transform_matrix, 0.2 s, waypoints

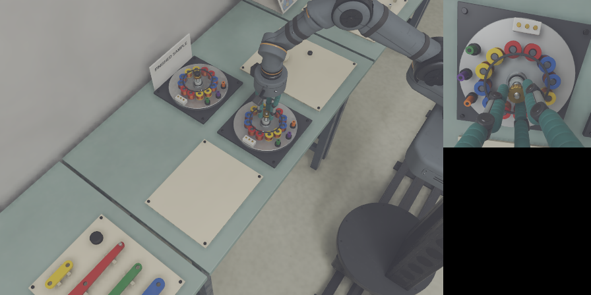R 595 168 934, 0 0 -100, 62 79 0, 26. Base. Camera 176 924 2035, 35 -42 -84, -79 -61 -2
matrix: -0.787 0.617 -0.002 0.595 0.617 0.787 0.001 0.168 0.002 -0.001 -1.000 0.934; gripper: 0.026
base: 0.000 0.000 0.000

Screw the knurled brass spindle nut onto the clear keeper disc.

matrix: -0.430 0.903 -0.004 0.594 0.903 0.430 -0.007 0.168 -0.005 -0.006 -1.000 0.933; gripper: 0.017
